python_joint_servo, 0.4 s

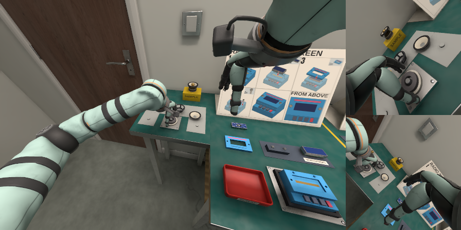R joints 136 66 -75 117 -123 111 -134, 471 -87 242, 0 0 -100, 100 0 0, 81, tips 13 -10 103, 18 89 104, 3 89 105. L joints 83 45 -49 102 82 -101 83, 607 69 32, 0 0 -100, -96 26 0, 69, tips 12 1 105, 20 -80 105, 5 -80 106. Torso joints 130. Camera 236 10 390, 73 10 -67, 10 -99 -3
right.servo_j([2.382, 1.146, -1.309, 2.043, -2.147, 1.934, -2.337])
right.gripper.move(0.081)
right.move_thumb(0.013, -0.010, 0.103)
right.move_index(0.018, 0.089, 0.104)
right.move_middle(0.003, 0.089, 0.105)
left.servo_j([1.453, 0.784, -0.851, 1.775, 1.435, -1.762, 1.441])
left.gripper.move(0.069)
left.move_thumb(0.012, 0.001, 0.105)
left.move_index(0.020, -0.080, 0.105)
left.move_middle(0.005, -0.080, 0.106)
torso.move(0.130)

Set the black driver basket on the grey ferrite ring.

left.servo_j([1.488, 0.766, -0.851, 1.728, 1.454, -1.775, 1.439])
left.gripper.move(0.072)
left.move_thumb(0.012, 0.003, 0.104)
left.move_index(0.020, -0.082, 0.105)
left.move_middle(0.005, -0.082, 0.105)
